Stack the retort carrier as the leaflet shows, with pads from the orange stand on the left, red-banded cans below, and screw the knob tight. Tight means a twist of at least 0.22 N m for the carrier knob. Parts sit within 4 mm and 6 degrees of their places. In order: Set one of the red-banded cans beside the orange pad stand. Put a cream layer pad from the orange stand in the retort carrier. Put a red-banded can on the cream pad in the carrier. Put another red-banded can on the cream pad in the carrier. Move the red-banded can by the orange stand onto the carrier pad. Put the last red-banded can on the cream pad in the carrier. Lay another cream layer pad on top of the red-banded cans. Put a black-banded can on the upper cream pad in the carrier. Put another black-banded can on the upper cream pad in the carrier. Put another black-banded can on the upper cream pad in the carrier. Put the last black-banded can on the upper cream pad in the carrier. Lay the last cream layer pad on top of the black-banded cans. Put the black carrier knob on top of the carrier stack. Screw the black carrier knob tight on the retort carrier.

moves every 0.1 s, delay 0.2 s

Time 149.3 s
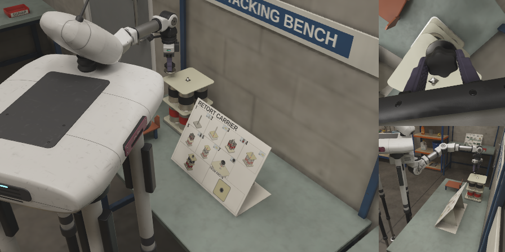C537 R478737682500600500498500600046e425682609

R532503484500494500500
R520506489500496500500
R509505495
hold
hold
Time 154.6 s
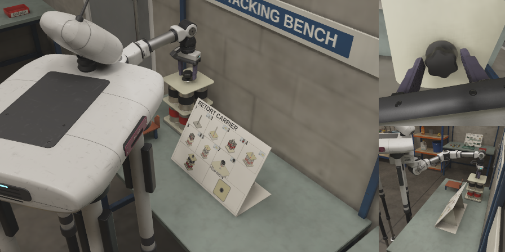C537 R499743673499600500415500553061e431699615

R500500500500448500500
R500500500500446500500
R500500500500446500500
R500500500500446500500
R500500500500446500500
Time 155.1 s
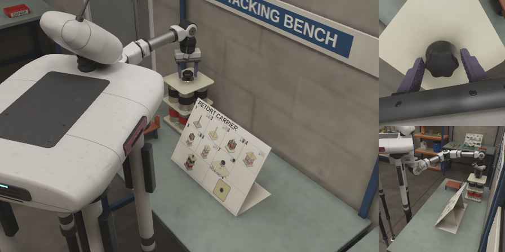C537 R499743673500600500404499474061e431698614

R500500500500446500500
R500500500500447500500
R500500500500447500500
R500499500500446500500
R500499500501446500500
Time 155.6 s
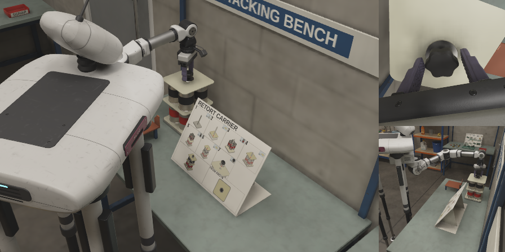C537 R498743673500600499470499405061e431696614

R500500500501446500500
R500500500500446499500
R500500500500446499500
R500500500500446500500
R500500500500447500500
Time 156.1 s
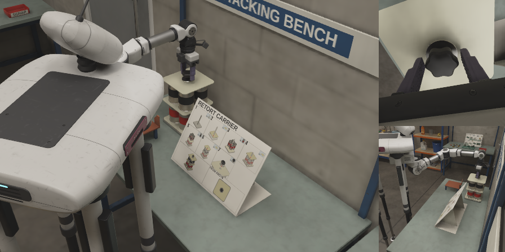C537 R498743673501600500565500424061e431693613

R500500500500447500500
R500500500500446500500
R500500500500446500500
R500500500500446500500
R500500499500446500500
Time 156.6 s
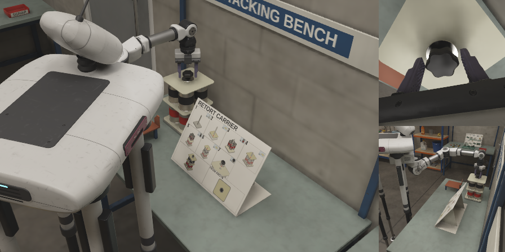C537 R499743672500600501599500514061e431691613

R500500500500446500500
R501500500500447500500
R500500500500447500500
R500500500500450500500
R500500500500468500500
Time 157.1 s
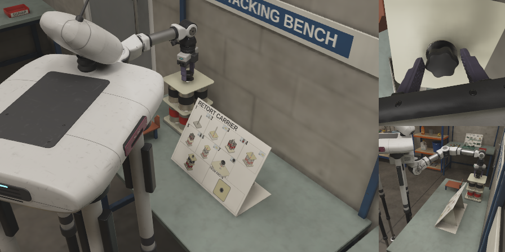C537 R499743672500600501550500587061e432687612

hold
hold
R499500500500500500460
R499500500500500500460
R500500500500500500460
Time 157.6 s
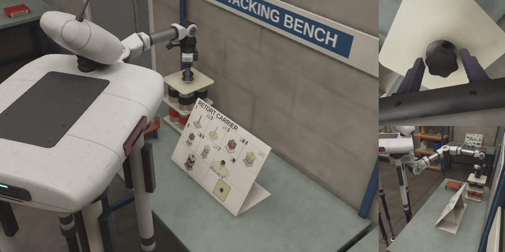C537 R499743673499600501504499600061e433686611

hold
R500500500500500500460
R500500500500500500460
R500500500500500500490
R500500500500500500490
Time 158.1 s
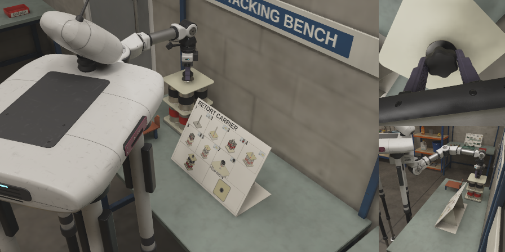C537 R499743673499600501504499600046e433686611

R500500500500500500490
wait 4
R500500500500523500500
R500500500500545500500
R500500500500553500500
R500500500500554500500
R500500500500554500500
R500500500500554500500
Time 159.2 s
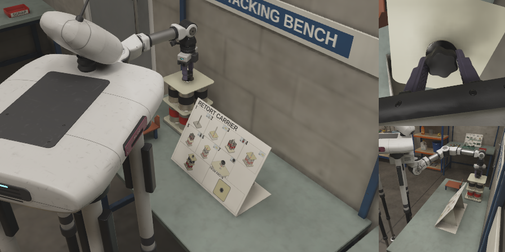C537 R499743673500600501545499589046e432688612

R500500500500554500500
R500500500500554500500
R500500500500554500500
R500500500500554500500
R500500500500554500500
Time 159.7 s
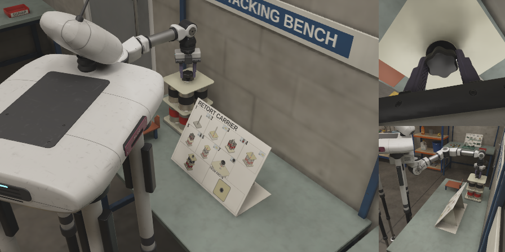C537 R499743672501600501600499500046e431691613

R500500500500554500500
R500500500500554500500
R500500500500554500500
R500500500500554500500
R500500500500554500500
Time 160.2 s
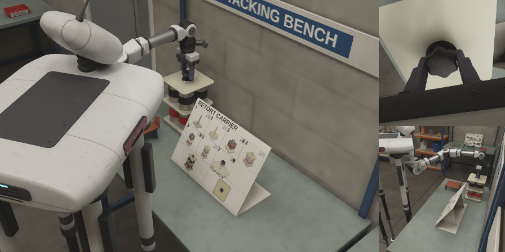C537 R498743673501600500553499415046e431694614

R500500500500554500500
R500500500500554500500
R500500500501554500500
R500500500501554500500
R500500500500554500500
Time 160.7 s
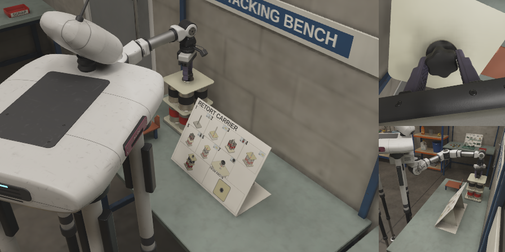C537 R498743673500600499456499410046e431696614

R500500500500554500500
R500500499500554500500
R500500499500554500500
R500500500500554500500
R500500500500551500515
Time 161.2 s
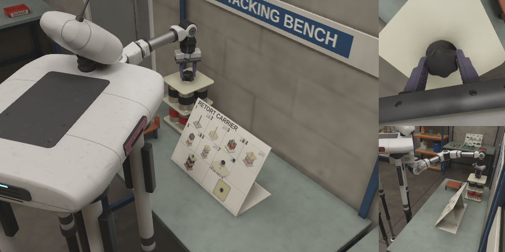C537 R499743673499600499401499489046e431698614

R500500500500532499500
hold
hold
hold
R500500500500500500500
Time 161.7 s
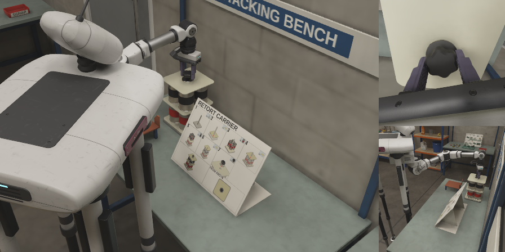C537 R499743673499600500416499555048e431699615

R500500500500497500500
R500500500500478500500
R500500500500457500500
R500500500500448500500
R500500500500447500500
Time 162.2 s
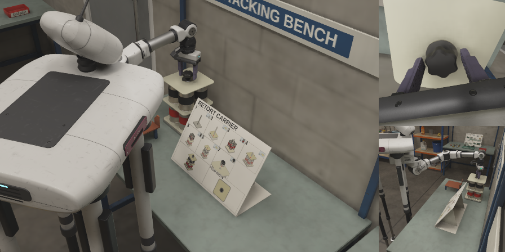C537 R499743673500600500413500550061e431699615

R500500500500446500500
R500500500500446500500
R500500500500446500500
R500500500500446500500
R500500500500446500500
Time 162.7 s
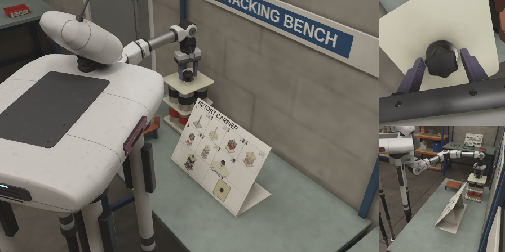C537 R499743673500600500415500448061e431697614

R500500500500446500500
R500500500500446500500
R500500500500447500500
R500500500500447500500
R500500500500446500500
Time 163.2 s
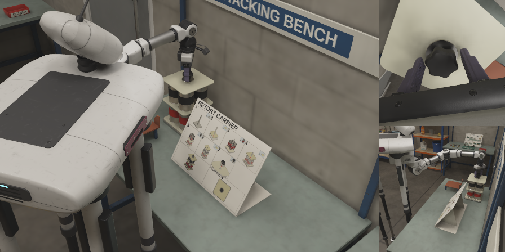C537 R498743673500600499489499401061e431695614

R500500500500446500500
R500500500501446500500
R500500500501446500500
R500500500500446500500
R500500500500447500500
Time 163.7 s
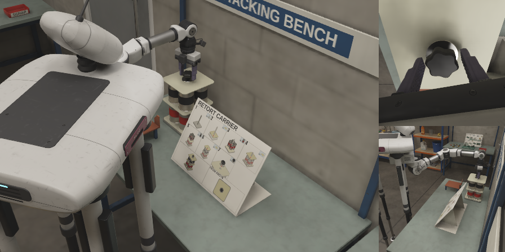C537 R498743673500600500584500446061e431693613

R500500500500447500500
R500500499500446500500
R500499500500446500500
R500499500500446500500
R500500500500446500500
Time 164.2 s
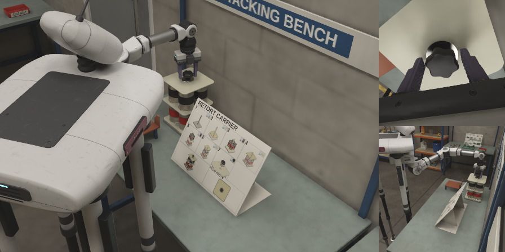C537 R499743672500600501591500542061e431690612

R500500500500446500500
R500500500500450500500
R500500500500469500500
R500500500500489500500
hold
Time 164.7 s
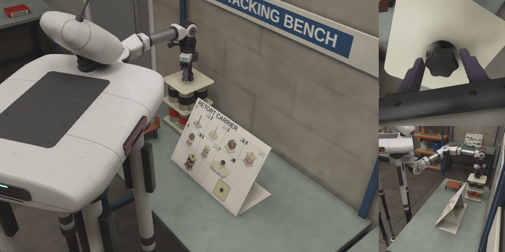C537 R499743673500600500524500597061e432687611

R500500500500500500460
R500500500500500500460
R500500500500500500460
R500500500500500500460
R500500500500501500490
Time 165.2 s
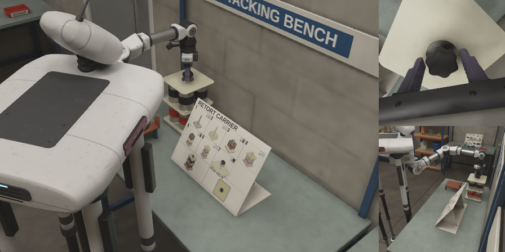C537 R499743673500600500505500600052e432686611

R500500500500501500490
R500500500500500500490
hold
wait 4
R500500500500522500500
R500500500500545500500
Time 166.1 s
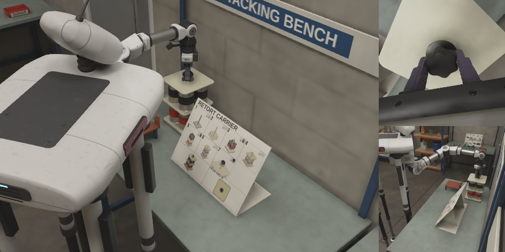C537 R499743673500600500505500600046e432686611

R500500500500553500500
R500500500500553500500
R500500500500554500500
R500500500500554500500
R500500500500554500500
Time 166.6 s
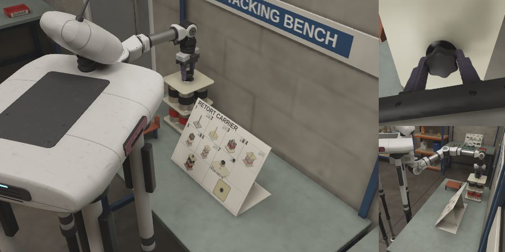C537 R499743672500600501570500571046e432689612

R500500500500554500500
R500500500500554500500
R500500500500554500500
R500500500500554500500
R500500500500553500500
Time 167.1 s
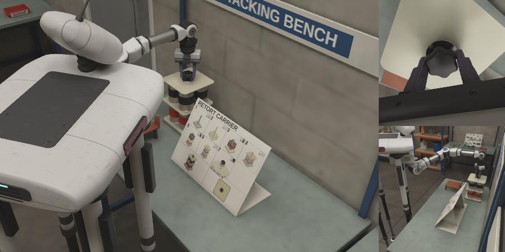C537 R499743672500600500598500479046e431692613

R500500500500553500500
R500500500500554500500
R500500500500554500500
R500500500500554500500
R500500500500554500500
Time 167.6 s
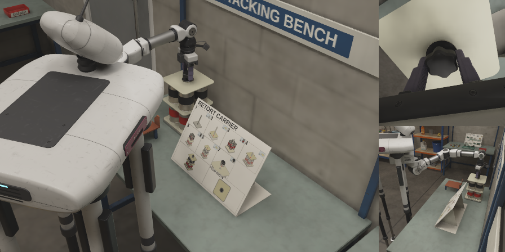C537 R498743673501600500544500410046e431695614

R500500500500554500500
R500500500500554500500
R500500500500554500500
R500500500500554500500
R500500500500554500500
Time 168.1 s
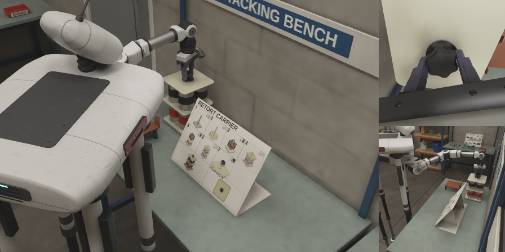C537 R499743673500600499439500421046e431697614

R500500500500554500500
R500500500500554500500
R500500500500554500500
R500500500500550500515
R500500500500531500500
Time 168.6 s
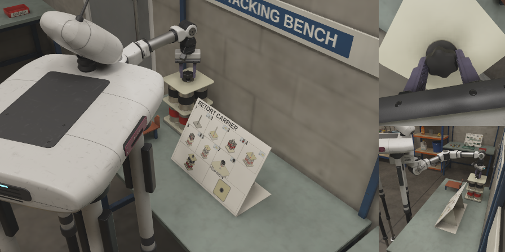C537 R499744673500600500400500510046e431699615

R500500500500511500500
hold
hold
hold
R500500500500496500500
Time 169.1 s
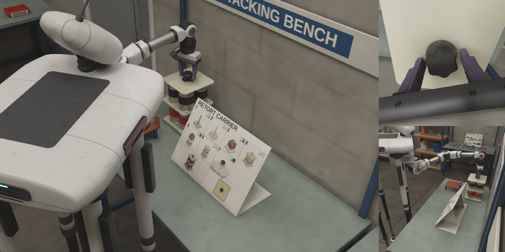C537 R499744673499600500416500555058e431699615

R500500500500478500500
R500500500500458500500
R500500500500448500500
R500500500500446500500
R500500500500446500500
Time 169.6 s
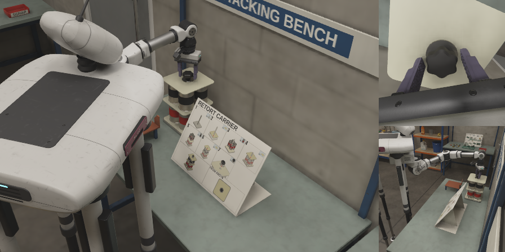C537 R499744673500600500403500525061e431699615

R500500500500446500500
R500500500500446500500
R500500500500446500500
R500500500500446500500
R500500500500447500500
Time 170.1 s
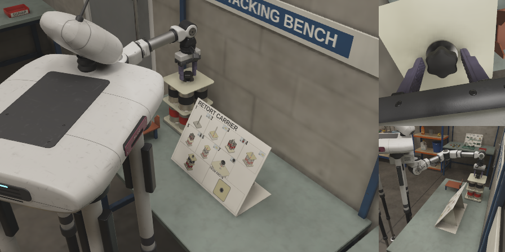C537 R499744673500600499421500439061e431697614

R500500500500447500500
R500500500500446500500
R500500500500446500500
R500500500500446500500
R500500500500446500500
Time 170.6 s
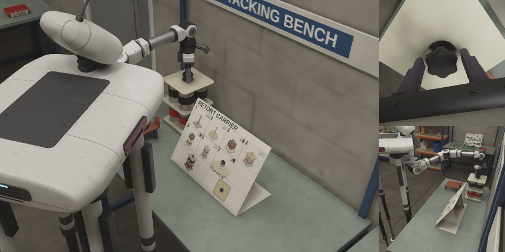C537 R498744673500600499519499402061e431695614

R500500500500446500500
R500500500501447500500
R500500500500447500500
R500500500500446500500
R500500500500446500500
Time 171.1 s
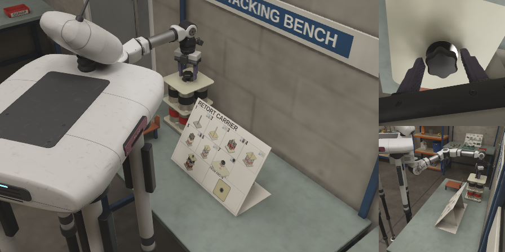C537 R499744673501600500593500463061e431693613

R500500500500446500500
R500499500500446500500
R500499499500446500500
R500500500500447500500
R500500500500447500500
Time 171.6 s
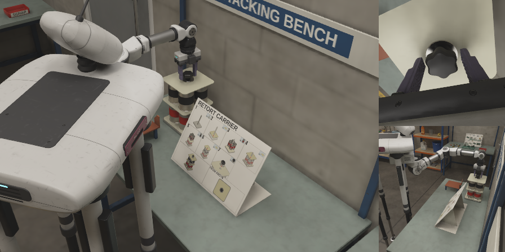C537 R499744672500600500580499559061e431690612

R500500500500450500500
R500500500500468500500
hold
R500500500500498500500
R500500500500500500460
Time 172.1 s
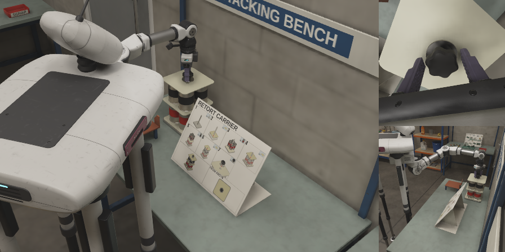C537 R499744673500600501507499600061e432687611

R500500500500500500460
R500500500500500500460
R500500500500500500460
R500500500500501500490
R500500500500501500490
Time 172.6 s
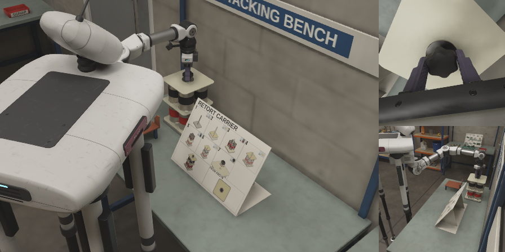C537 R499744673500600501505499600046e432687611

R500500500500500500490
hold
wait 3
R500500500500522500500
R500500500500545500500
R500500500500554500500
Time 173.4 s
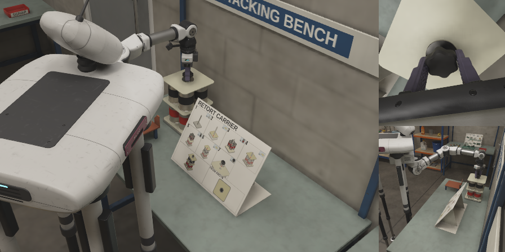C537 R499744673500600501509499600046e432687611

R500500500500554500500
R500500500500554500500
R500500500500554500500
R500500500500554500500
R500500500500554500500
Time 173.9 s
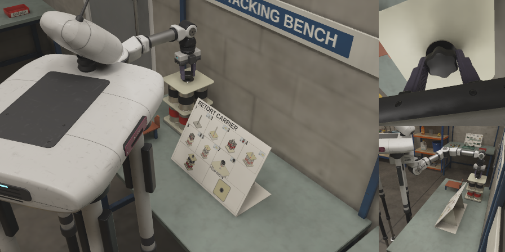C537 R499744672500600501588499547046e431690612

R500500500500554500500
R500500500500553500500
R500500500500553500500
R500500500500554500500
R500500500500554500500
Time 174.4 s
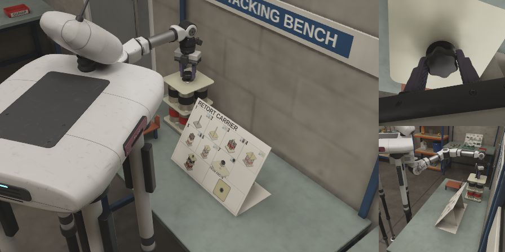C537 R498744673501600500587499451046e431693613

R500500500500554500500
R500500500500554500500
R500500500500554500500
R500500500500554500500
R500500500500554500500
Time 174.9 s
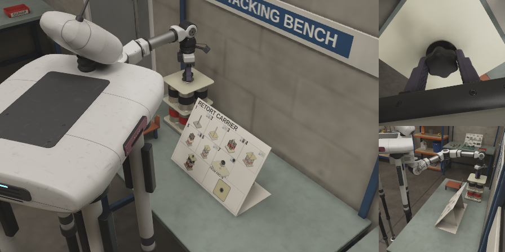C537 R498744673500600499505499400046e431695614

R500500500500554500500
R500500500500554500500
R500500500500554500500
R500500500500554500500
R500500500500554500500
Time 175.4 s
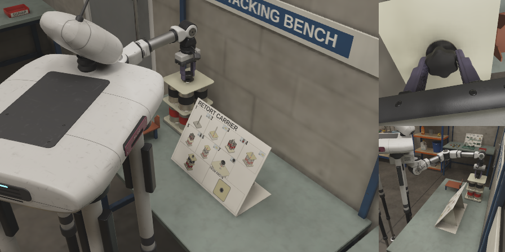C537 R499744673500600499424499435046e431697614

R500500500500554499500
R500500500500554499500
R500500500500550500515
R500500500500532500500
hold
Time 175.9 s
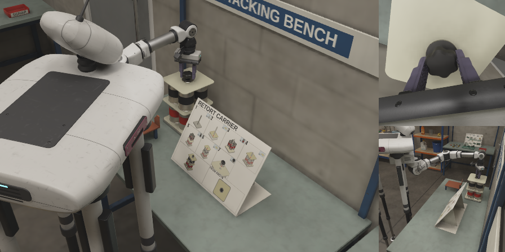C537 R499744673499600500408499538046e431699615

hold
hold
hold
R500500500500496500500
R500500500500478500500
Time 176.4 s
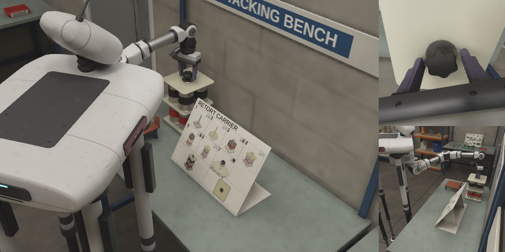C537 R499744673499600500416499555061e431699615

R500500500500458500500
R500500500500448499500
R500500500500446499500
R500500500500446500500
R500500500500446500500
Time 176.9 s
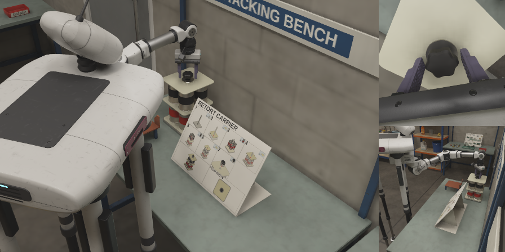C537 R499744673500600500400500496061e431699615

R500500499500446500500
R500500500500446500500
R500500500500447500500
R500500500500447500500
R500500500500446499500
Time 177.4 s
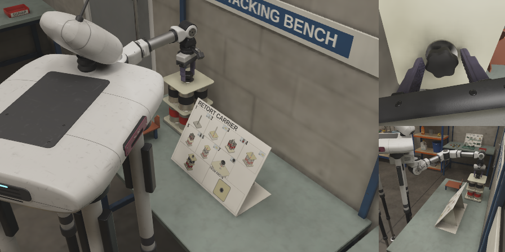C537 R498744673500600500442500418061e431697614

R500500500500446499500
R500500500500446500500
R500500500500446500500
R501499500500446500500
R500500500500446500500
